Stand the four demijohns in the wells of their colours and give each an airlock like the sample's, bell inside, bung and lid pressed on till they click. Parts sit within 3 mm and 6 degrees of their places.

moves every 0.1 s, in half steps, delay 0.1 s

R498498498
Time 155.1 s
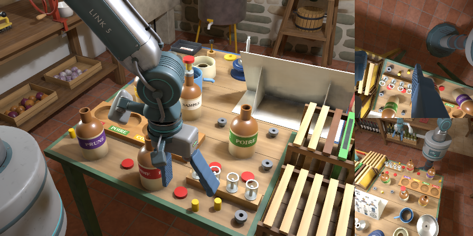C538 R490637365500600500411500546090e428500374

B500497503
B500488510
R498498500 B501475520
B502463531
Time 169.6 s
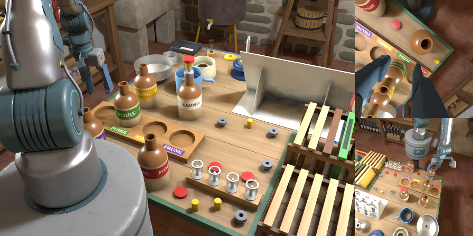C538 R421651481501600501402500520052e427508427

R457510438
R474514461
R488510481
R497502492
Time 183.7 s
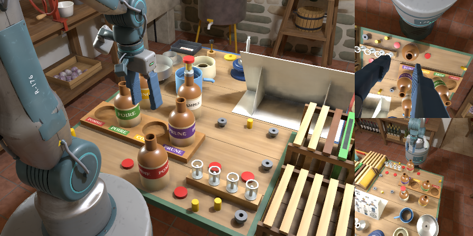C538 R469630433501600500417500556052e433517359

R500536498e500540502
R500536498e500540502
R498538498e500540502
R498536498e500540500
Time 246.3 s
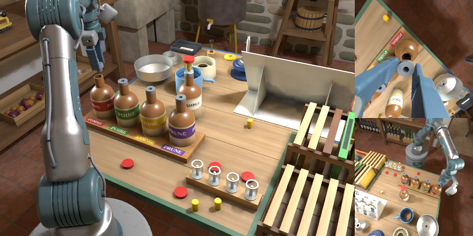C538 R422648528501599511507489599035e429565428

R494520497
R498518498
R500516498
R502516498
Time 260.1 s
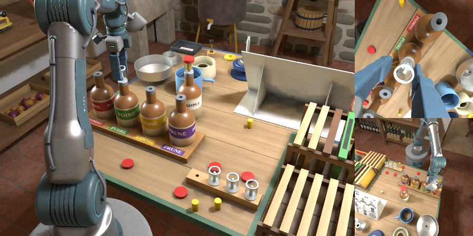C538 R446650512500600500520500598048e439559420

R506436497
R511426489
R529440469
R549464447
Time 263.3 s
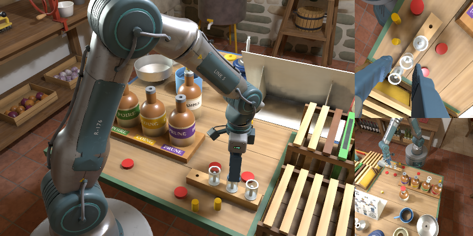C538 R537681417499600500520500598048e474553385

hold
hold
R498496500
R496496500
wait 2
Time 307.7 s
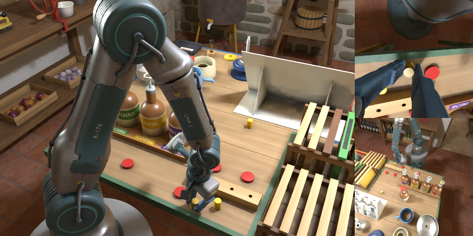C538 R503703404486598516436479574020e475553380

R498452498
R498468498
hold
hold
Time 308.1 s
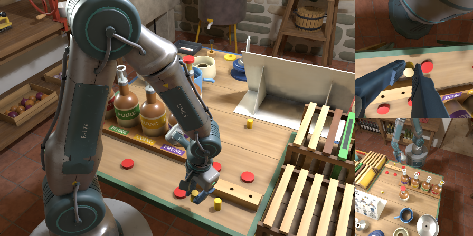C538 R503694404487598516436480574020e467549377

hold
R498496498
hold
hold
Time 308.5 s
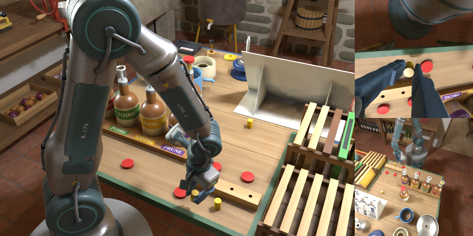C538 R503694404487598516436479574020e467549377

hold
R496482504500498500500
R495462511
R489440527500496498500
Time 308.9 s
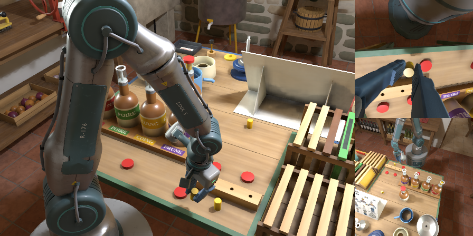C538 R503692404486598515436479574020e465548376

R481430546500494498500
R475428563498494498500
R472432573498494498500
R470438580500494498500
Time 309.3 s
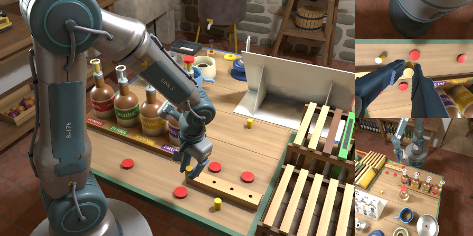C538 R499677416488599513433483572020e452545374

R469442582500494500500
R469442582500492500500
R469442584500492498500
R469444584500492498500
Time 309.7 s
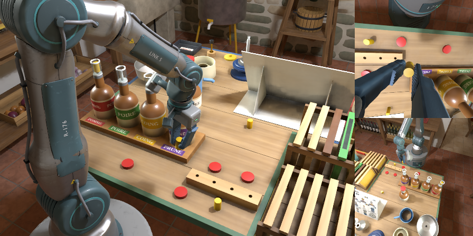C538 R493664434490599510429486568020e445544374

R467444584500494498500
R467444584498494498500
R467444584498492498500
R469444584500492498500
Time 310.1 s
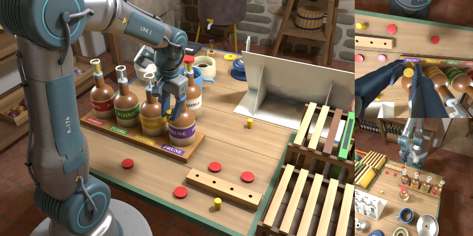C538 R486652452492599507425490565020e444544376

R469444582500492498500
R469444582500492498500
R469444584500494498500
R469446584500494498500
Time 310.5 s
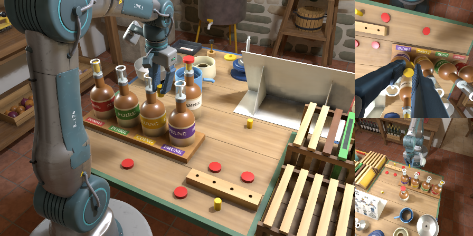C538 R479640470494600505421492561020e444545384

R469450584500492498500
R469458582500494498500
R470470578500496498500
R478492557500496500500
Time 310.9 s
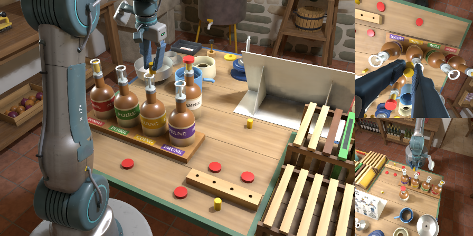C538 R473631489496600504418495557020e446548395

R487510532
R495510511502498500500
hold
hold
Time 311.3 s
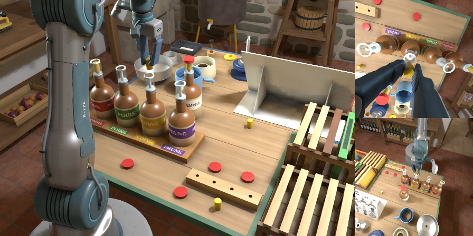C538 R470632495496600504417495556020e446551403

hold
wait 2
R495508492
R493518489
R493520489
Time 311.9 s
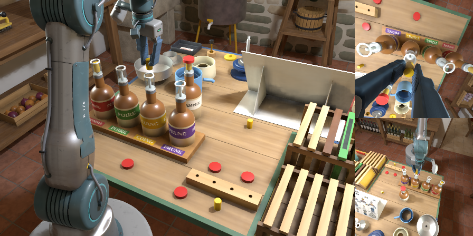C538 R470633495496600504417495556020e446551402

R495516492
R498514496
R498516496500502500507
R498520498
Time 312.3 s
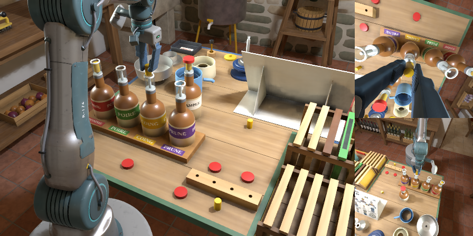C538 R469637493497600504417495556020e446551402

R496520500
R498512500
R498502498500500500514
R500498496500500500513
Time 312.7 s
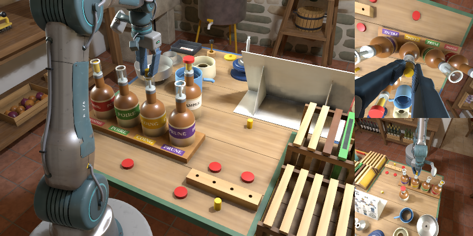C538 R469641494497600504418495556020e446551403

hold
hold
hold
hold
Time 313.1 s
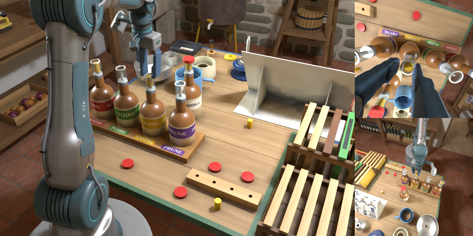C538 R469641494497600503418495556033e446551403

hold
R502478496
R505460487
R518460462502500502500
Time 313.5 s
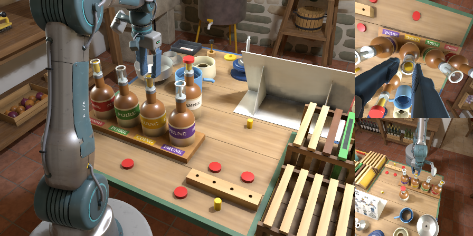C538 R469641493496600503418495556033e446551402

R533474436
R545498417502500502500
R548520408502500504500
R550534406500500504500
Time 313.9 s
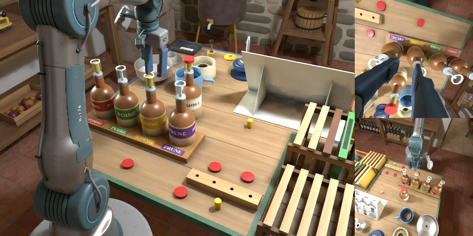C538 R476635481495600505418493556033e445547392

R550538406500500502500
R548542408500500502500
R548542406500500502500
R548542408500500502500
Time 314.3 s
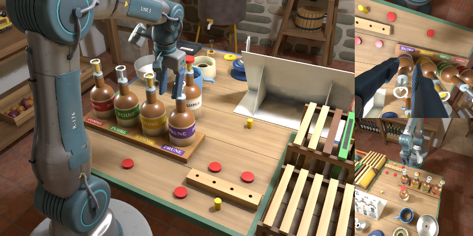C538 R487644461492599507418489556033e445545381

R548542408500500502500
R548542408500500502500
R550542408500500502500
R550542408500500502500
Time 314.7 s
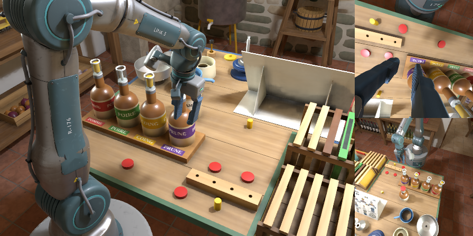C538 R498653442489599509418486556033e447544376

R548544408500500502500
R547546410500500502500
R547552412500500502500
R544562419500500502500
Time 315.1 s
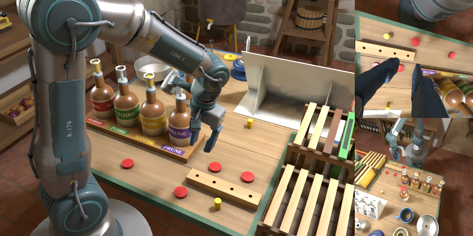C538 R509663422486598511419482555033e452545375

R538574427
R530584442498500502500
R522590457
R511576475500500500500
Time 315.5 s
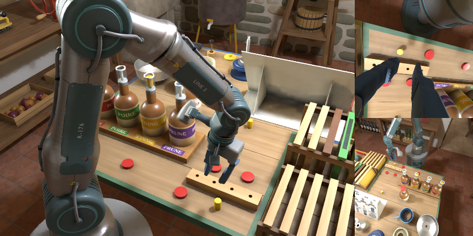C538 R517679407483598512419479555033e466548376

R503552490
R500526496
hold
hold
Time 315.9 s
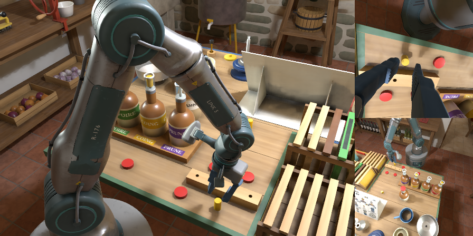C538 R519692404483598512419479555033e476553378

hold
R498512498
R498528498
R498542498
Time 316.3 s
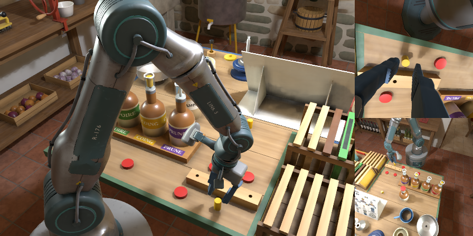C538 R519694404483598512419479555033e477553379

R498546498500500500500
R498536498
R500522498500500500484
R502510498
